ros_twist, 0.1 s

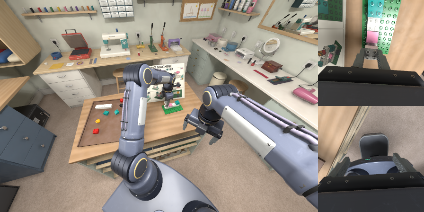R 307 28 262, 0 0 -100, 0 -100 0, 110. L 554 326 72, 0 0 -100, -61 -80 0, 30. Base. Camera 37 46 691, 54 37 -75, 57 -82 0

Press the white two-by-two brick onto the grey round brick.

right_twist: {linear: {x: 0.000, y: 0.000, z: 0.000}, angular: {x: 0.00, y: 0.00, z: 0.00}}
right_gripper: {position: 0.110}
left_twist: {linear: {x: 0.009, y: 0.001, z: -0.003}, angular: {x: 0.00, y: -0.01, z: 0.09}}
left_gripper: {position: 0.000}
cmd_vel: {linear: {x: 0.000, y: 0.000}, angular: {z: 0.00}}
